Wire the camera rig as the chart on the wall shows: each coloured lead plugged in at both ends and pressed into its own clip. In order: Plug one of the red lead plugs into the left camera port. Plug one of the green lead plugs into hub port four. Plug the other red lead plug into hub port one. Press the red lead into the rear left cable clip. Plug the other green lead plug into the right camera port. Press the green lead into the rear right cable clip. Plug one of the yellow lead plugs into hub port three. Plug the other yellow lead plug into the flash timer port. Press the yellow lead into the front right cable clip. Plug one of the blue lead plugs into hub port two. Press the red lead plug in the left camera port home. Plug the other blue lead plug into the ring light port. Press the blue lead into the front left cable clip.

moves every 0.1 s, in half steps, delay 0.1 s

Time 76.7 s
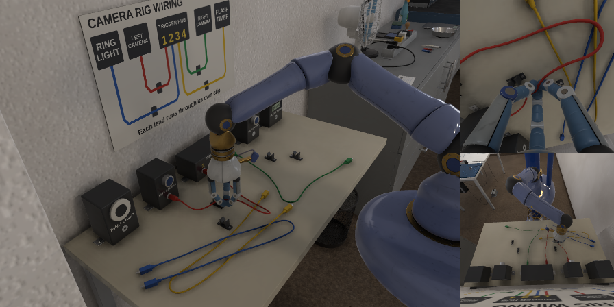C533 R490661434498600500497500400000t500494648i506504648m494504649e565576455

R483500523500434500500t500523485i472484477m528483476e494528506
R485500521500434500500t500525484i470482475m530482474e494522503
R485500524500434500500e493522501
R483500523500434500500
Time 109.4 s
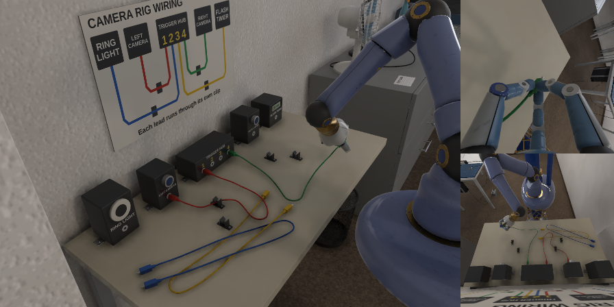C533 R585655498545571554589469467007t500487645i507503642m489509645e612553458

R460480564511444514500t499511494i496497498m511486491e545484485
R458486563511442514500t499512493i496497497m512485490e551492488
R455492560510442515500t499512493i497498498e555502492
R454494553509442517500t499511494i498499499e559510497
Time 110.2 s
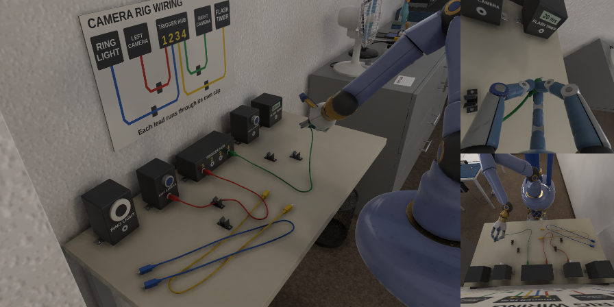C533 R563650521477565573591488540005t500488644i505502642m489508645e632553456

R425502514499442518500e551564522
R422502511496442518500t499513493m513483489
R420508511496442518500t499513493
R417516514495444517500t499513492
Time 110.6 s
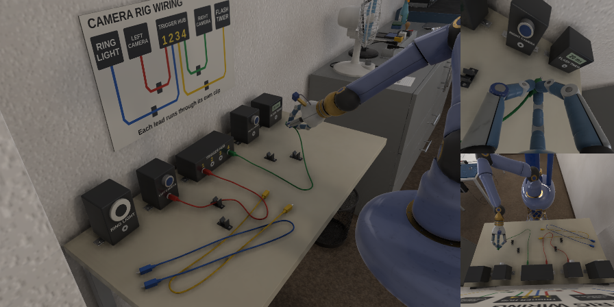C533 R547651524442560555569499573005t500488644i505502641m489508645e641564460

R422530514494452514500t499513493i499499500
R432544515494464511500
R449550515496476507500
R468548513t499513493i501500500m513482488
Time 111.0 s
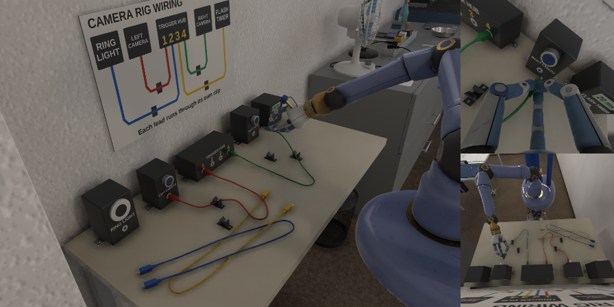C533 R530656526423556530540507591005t500488644i505502642m489508645e638582468

R485534507t499512493m512482488
R496516504t499511494i504502502m510484490
R499504501t499508496i506503503m508487493
Rt500504498i501502500m504492497
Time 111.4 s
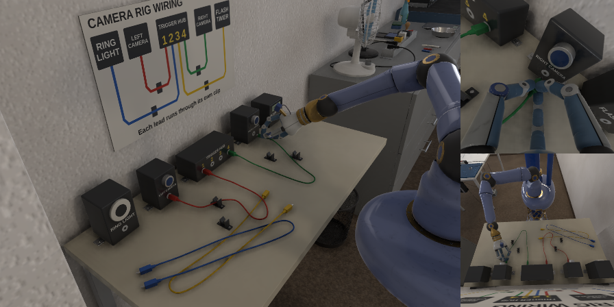C533 R526664528420555526536508593006t500488644i506502642m489508645e634590471

hold
hold
R494498503501502504500
R492498506501502507500
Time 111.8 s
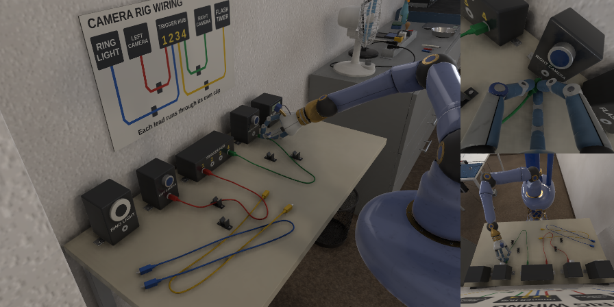C533 R525664528420555526536508593008t500487644i508504642m489508645e634590471

R490500507503502506500
R490500507
R492500506
R493500504
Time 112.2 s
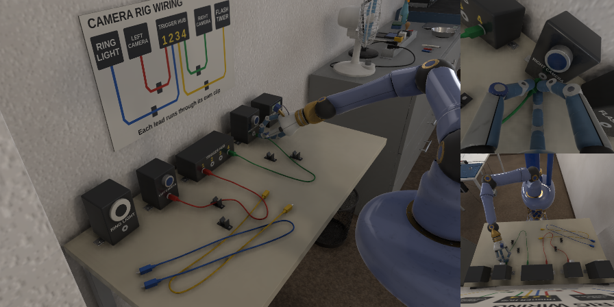C533 R523664530419552528537508593008t500487645i507504642m488508645e634594472

R496500504
R496500504t500506497i499499500
R496500504t500508496i497498498m507492495
Rt500510495i495497497m509491493
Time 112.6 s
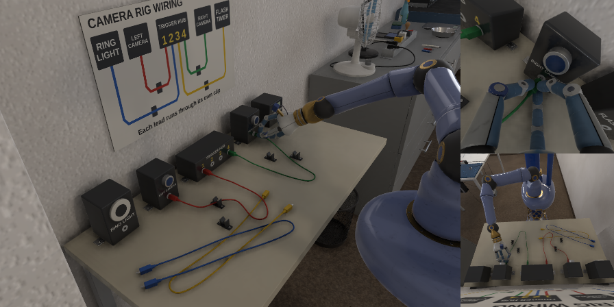C533 R523664530419552527537508593008t500486644i507504642m488508645e633594472

Rt499511494i494497496m511489492
Rt499512494i494497497m512488492
Rt499513493i493496496m513487490
Rt499513493i494496496
Rt499516491i491494493m517485487
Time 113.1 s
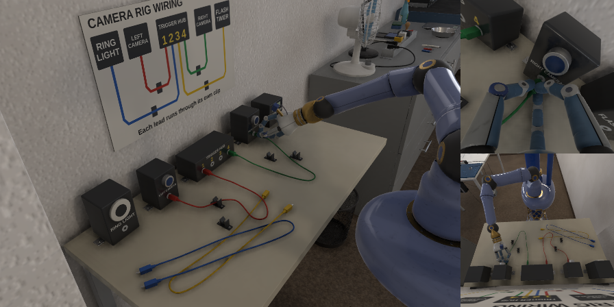C533 R522663531419552527537508593004t500487644i504502640m489508645e633594472

R497502500t499521487i485491487m523482481
R497504500t499522486i484490486m524482480
R494506503t499521486
R492506506t499521486
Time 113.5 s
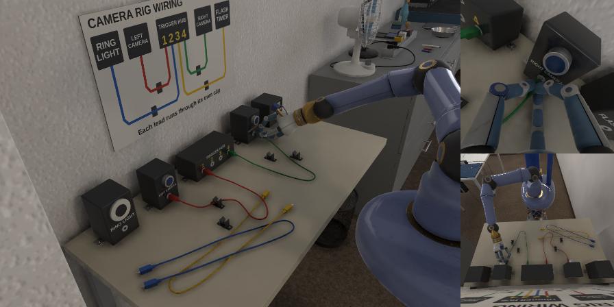C533 R522664531419551528537508593003t500488644i503501639m489508645e633595472

R490504507t499521486i485491488
R489504509t499521486i486491489m524482480
R487504510
R486504509
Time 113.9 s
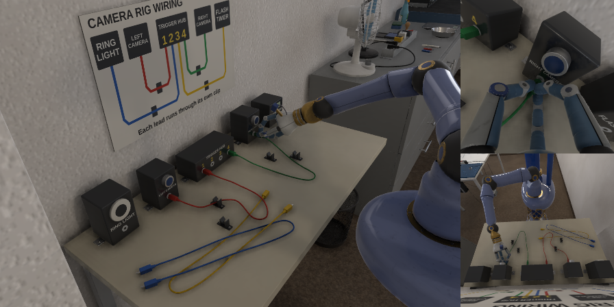C533 R522664531419551527537508593003t500488643i502501638m489508644e632595472

hold
hold
R496504501
R499504499
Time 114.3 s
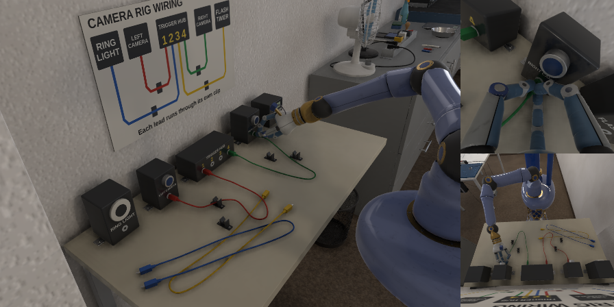C533 R521664532419551528537508593003t500488643i502501638m489508644e631595473

R499504499
R499504499
hold
Rt499521486i486490489m524482480
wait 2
R494504503
R492506506
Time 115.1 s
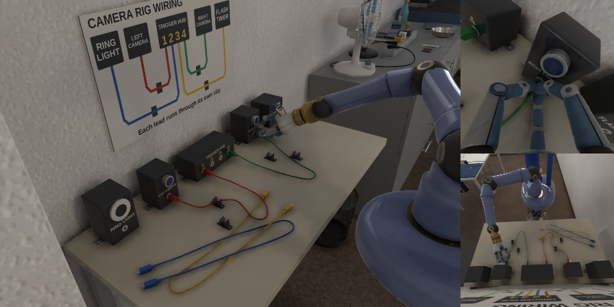C533 R521664532419551528537508593003t500488643i503501639m489508644e632595472

R489506506
R487506507t499522486i487490490
R487508507
R487508507t500519489i485492489m527484479
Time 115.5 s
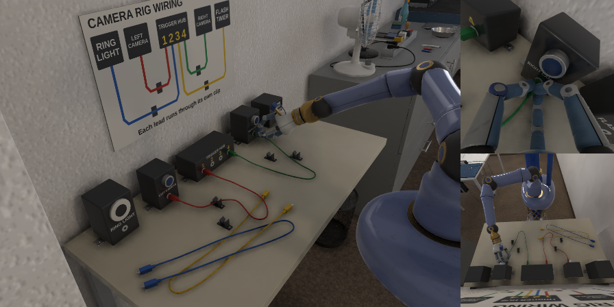C533 R521664532419551528537508593003t500488643i502501638m489507644e631595473

hold
R489508506
R493506501
R496506499
R496506499
hold
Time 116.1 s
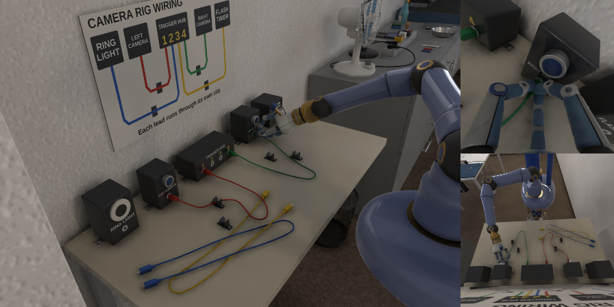C533 R521664532419551528537508593002t500488643i502501638m490508644e631595473

hold
Rt500510495i492495495m514490491
Rt500500499i499500500m501500500
Rt500499500i501500500m499500500
Rt500499500i502501500m499501500
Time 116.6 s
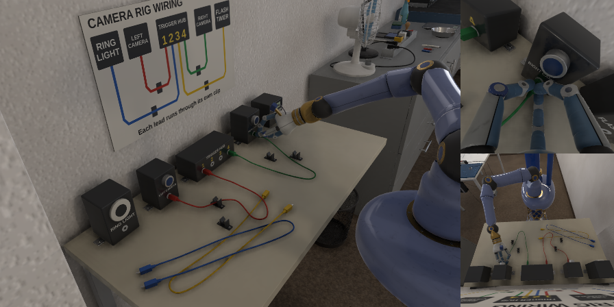C533 R521664532419551528537508593004t500486644i502501638m489509645e631595473

Rt500499500i503502501m498501500
Rt500498500i503502501m498501500
Rt500496500i504502501m496501500
Ri503502501m497501500
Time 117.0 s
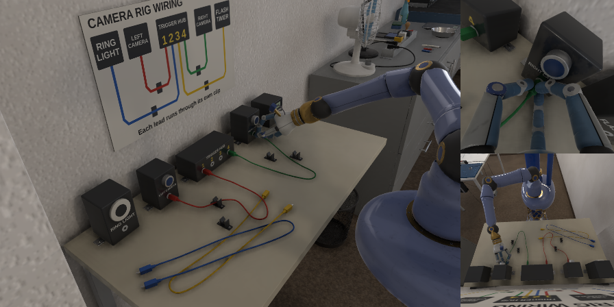C533 R521664532419552528537508593009t500484644i505503639m488510645e631595473

Rt500499500i503502501m498501500
Rt500499501i505503503m498501501
R506498497t500497502i508505505m496501501
R511498491t500496502i509506505m496500501
R514496489t500496501i508505504m496500501
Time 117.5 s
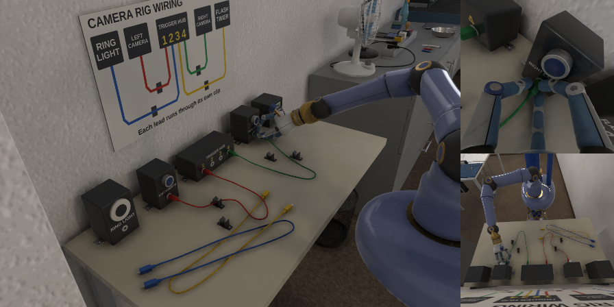C533 R521664531419552528537508593018t500481645i511506642m484512645e631595473

R514496486t500497501
R515496487500498500500i504502502
R515496484
R511496489
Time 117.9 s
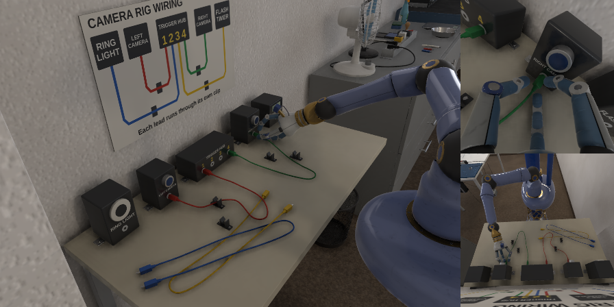C533 R524664529419552527537508593029t500477646i519511646m481511646e635594472

Rm499500500
hold
R500500500
hold
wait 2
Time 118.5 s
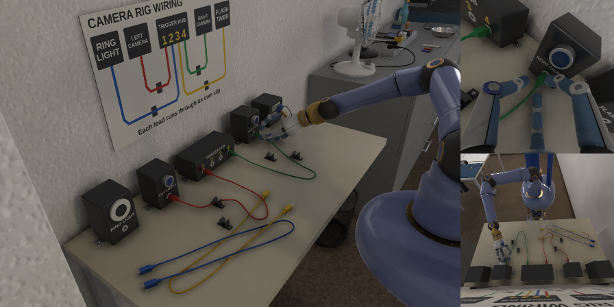C533 R526663527419552527536508593031t500477647i520511647m480512646e637594471

R499506499
R497514500
R497516500
R496514499
R494512500501500501500
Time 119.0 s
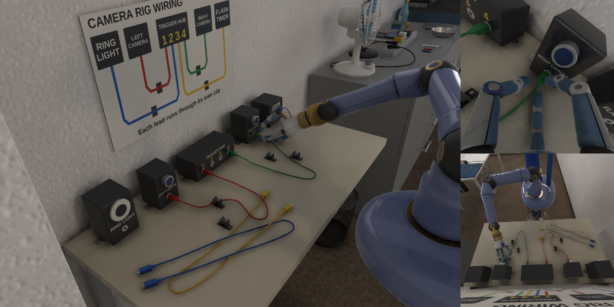C533 R525665527419552527536508593029t500477647i520511647m483511645e637595471

R492512503m494501502
Rm491502503
Rm489503504
Rm486503504
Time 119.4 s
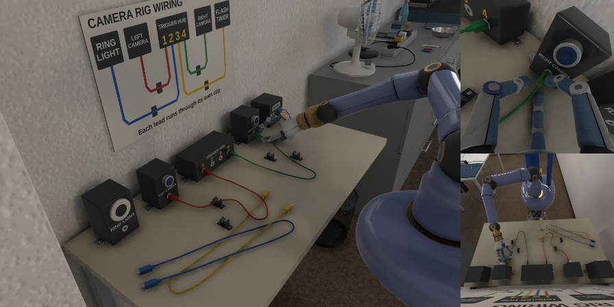C533 R525666528419551528536507593026t500477647i520511647m488510644e636596471

Rm485503504
Rt500503500i497499500m493500503
R496506501t500505500i496498500m498498502
Rt500505500i495498500m499498502
R496506501499500501500t500505500i495497500m500498502
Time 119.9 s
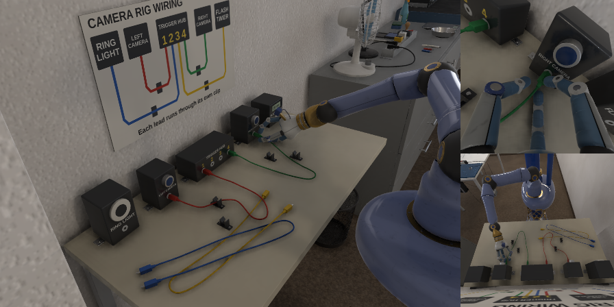C533 R524666528419552528536507593021t500480647i518510647m488509645e636596472

Rt500505500i499500500m500497502
Rt500505500i500500499m502497501
Rt500505500i500501499m503497500
Rt500505500m504497500
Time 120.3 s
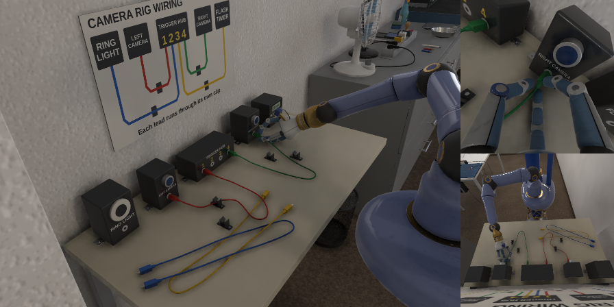C533 R524666528419551528536507593015t500486647i518510647m490506647e636597472

Rt500505500i500501500m504497500
Rt500505500m504497500
Rt500505500m504498500
Rt500509495i488493495m512493493
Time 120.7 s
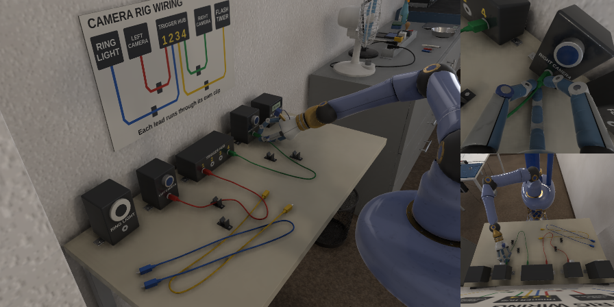C533 R524667528419551528536508593010t500491647i518511646m493504647e636597472

Rt500519488i476486486m523487482
Rt500526482i467481477m531482471
Rm529483473
R497504497t500522485
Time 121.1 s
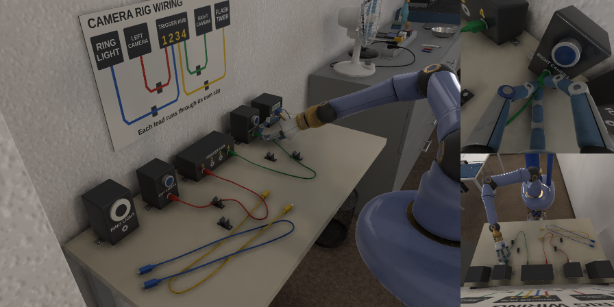C533 R524666528419551528537507593004t500495645i519510646m498503645e636597472

hold
hold
hold
R494502497m526482475
R493502499
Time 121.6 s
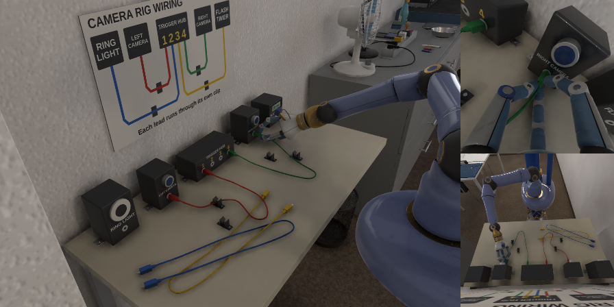C533 R524666528418550529537507593004t500495645i519510646m499503645e636598471

R492500500
R489502503
R486502506
R483502506t500523484
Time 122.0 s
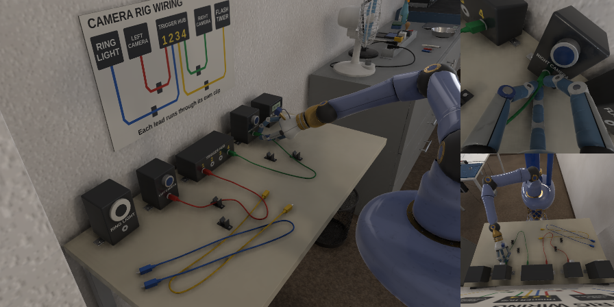C533 R524666528419551528537508593004t500494646i519509646m498503645e636597472

hold
hold
R489502500
R491502497
